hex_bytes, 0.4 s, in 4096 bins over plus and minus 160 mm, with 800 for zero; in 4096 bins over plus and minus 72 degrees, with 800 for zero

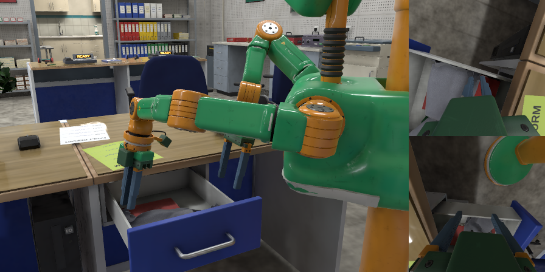R 63 380 871, -21 97 -10, 45 1 -89, 70. L -186 401 785, -20 98 -8, -76 -11 64, 15. Camera 476, 0 29 96, 100 1 0

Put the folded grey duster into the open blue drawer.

8008008008008008002037BC7E975380080683981B
